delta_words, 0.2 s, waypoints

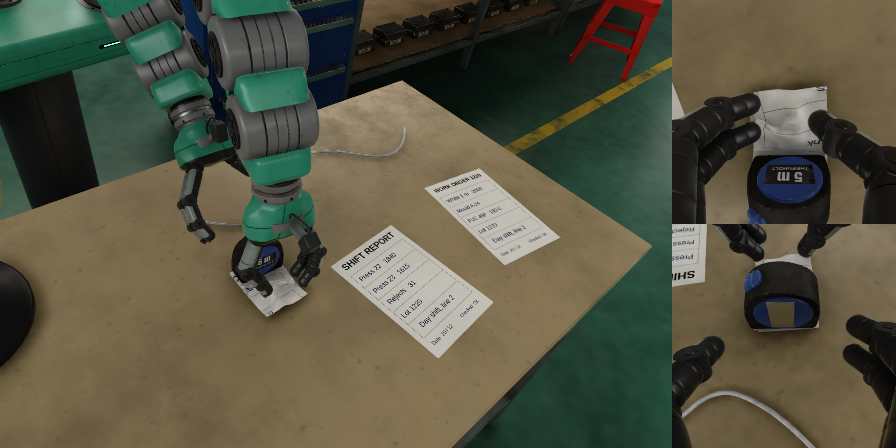R -69 544 540, 47 65 -59, -78 -1 -63, 87, tips 0 -53 146, 12 52 147, -12 52 147. L 7 557 445, 13 99 -11, -85 5 -52, 34, tips 0 26 146, 12 -25 147, -12 -24 146. Camera 602, 10 70 71, 99 -14 0

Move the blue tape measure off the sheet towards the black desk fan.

R right 7 down 6 near 9 cw 1 open 5t500497500i500503500m500503500 L left 1 down 5 away 1 tipaway 0 open 1t500499500i500500499m500500500
